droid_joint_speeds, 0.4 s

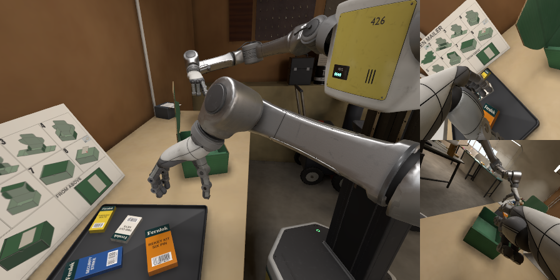R joints 30 77 -37 77 -46 82 84, 526 -416 1021, -1 24 -97, 0 97 24, 0, tips 30 105 101, 29 155 105, 5 37 83, -10 34 77. L joints 49 52 -58 117 40 -67 51, 642 148 966, 0 0 -100, -92 40 0, 85, tips 10 0 134, 25 -101 136, 6 -101 136, -11 -102 131. Torso joints 783. Camera 636 527 1263, -14 -89 -43, -98 17 -4

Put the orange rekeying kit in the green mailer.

[0.00, 0.00, 0.00, 0.00, 0.00, 0.00, 0.00, 1.00, 0.000, 0.000, 0.000, 0.000, 0.000, 0.000, 0.000, 0.000, 0.000, 0.000, 0.000, 0.000, -0.03, -0.12, 0.06, -0.23, -0.22, -0.23, 0.42, 0.18, 0.000, 0.000, 0.000, 0.000, 0.000, 0.000, 0.000, 0.000, 0.000, 0.000, 0.000, 0.000, 0.000]
